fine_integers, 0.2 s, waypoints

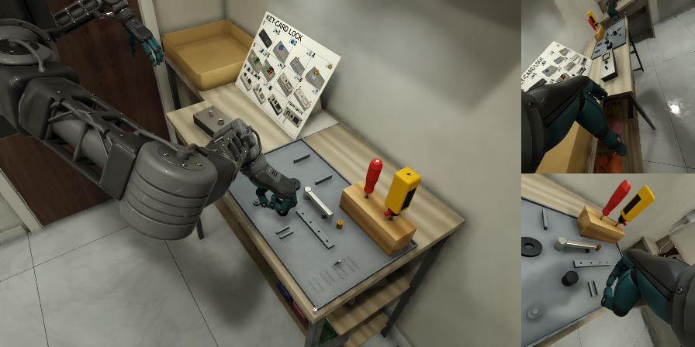R 421 -413 85, -12 -12 -98, 69 -72 0, 0, tips 17 35 107, 19 53 107, 7 44 64, -10 42 58. L 375 396 153, 0 0 -100, -42 91 0, 96, tips 15 12 123, 21 -106 124, 4 -106 125, -13 -107 122. Base. Camera 93 -871 783, 37 60 -71, 85 -53 -1
42133,-41293,8498,28431,11370,-2498,0,1725,3530,10682,1905,5276,10729,670,4434,6420,-987,4192,5792,37461,39620,15281,6801,-30659,-39,9600,1508,1200,12308,2108,-10567,12423,399,-10621,12530,-1252,-10688,12155,0,0,0

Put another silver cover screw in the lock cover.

43649,-36237,9099,27777,12847,-2516,0,1840,4033,10460,1994,5013,10566,667,4384,6492,-983,4165,5805,37491,39658,15293,6804,-30665,-33,9600,1504,1197,12309,2111,-10565,12424,396,-10618,12530,-1256,-10690,12154,17,1,1
